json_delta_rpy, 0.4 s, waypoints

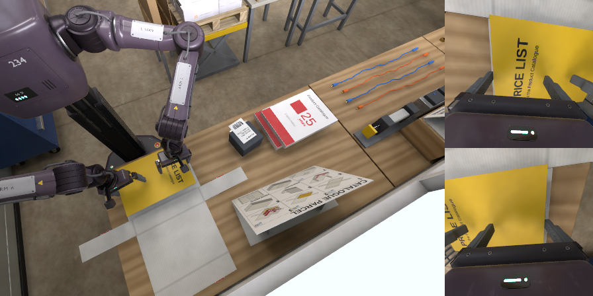R 423 65 80, 1 19 -98, -5 -98 -19, 110. L 430 257 80, -1 -19 -98, -4 -98 19, 110. Base. Camera 776 288 908, -35 21 -91, 50 87 1

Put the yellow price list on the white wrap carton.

{"right": {"position": {"x": -0.2, "y": 10.8, "z": -19.6}, "rotation": {"roll": 2.3, "pitch": -0.2, "yaw": 0.0}}, "left": {"position": {"x": 0.4, "y": -11.7, "z": -21.8}, "rotation": {"roll": -2.1, "pitch": -0.1, "yaw": -0.7}}, "base": {"forward": 0.0, "left": 0.1, "turn_left": 0.0}}
